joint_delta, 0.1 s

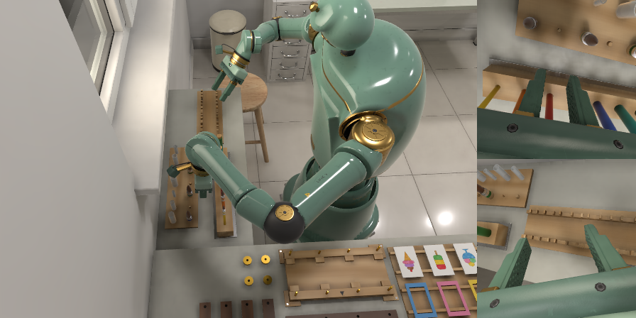R joints 43 54 -32 141 77 -95 -105, 480 -183 876, 57 34 -75, 34 -92 -16, 66. L joints 104 44 -92 103 -126 101 28, 547 204 849, 8 -1 -100, 0 -100 1, 27. Torso joints 202. Base. Camera 483 788 1809, -4 -58 -81, -100 7 0

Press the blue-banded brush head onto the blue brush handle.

L490512492436504474438500 B500500500
